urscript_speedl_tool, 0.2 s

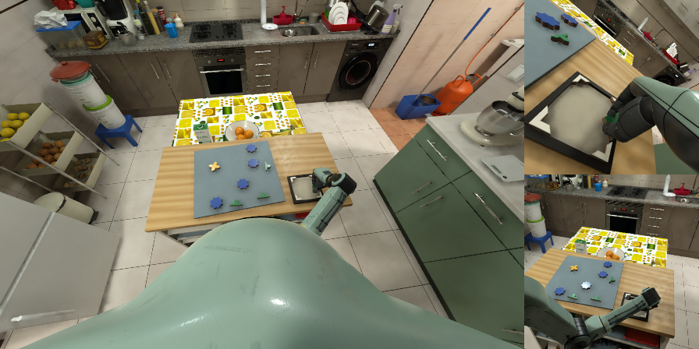R 283 812 460, 0 100 2, -10 -2 100, 4, tips 20 40 148, 21 73 150, 8 54 76, -14 52 68. Camera 847, 0 84 54, 100 0 0

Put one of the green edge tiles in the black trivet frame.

speedl(in_tool([-0.004, -0.003, 0.014, 0.00, 0.00, 0.00]), a=5)
rq_move(255)
set_thumb([0.000, 0.000, 0.000])
set_index([0.000, 0.000, 0.000])
set_middle([0.000, 0.000, 0.000])
set_ring([0.000, 0.000, 0.000])
